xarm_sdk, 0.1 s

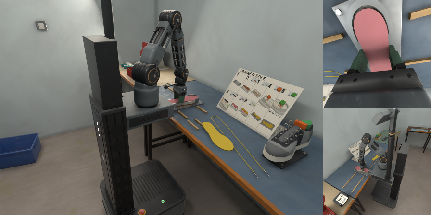R 355 93 54, -4 0 -100, 12 99 0, 55. Base. Camera -367 -874 599, 46 76 -45, 86 -51 1
arm.set_servo_cartesian([354.6, 92.9, 54.0, -180.0, -2.1, 173.1])
arm.set_gripper_position(500)
base.move(0.0, 0.0, 0.0)

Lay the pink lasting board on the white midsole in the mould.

arm.set_servo_cartesian([355.6, 93.3, 47.9, -180.3, -0.3, 173.6])
arm.set_gripper_position(410)
base.move(0.1, 0.0, 0.0)
